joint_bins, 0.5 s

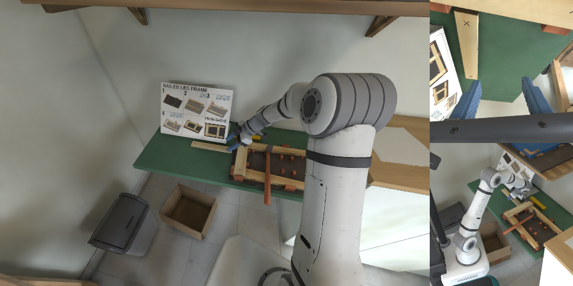R joints -28 33 103 49 53 52, 476 378 949, -24 56 -79, -85 -51 -10, 55. Torso joints 477. Base. Head 29 47. Camera -7 188 1508, 60 33 -73, 49 -87 0

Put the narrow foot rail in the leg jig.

114 154 101 167 121 161 128 128 128 128 128 128 128
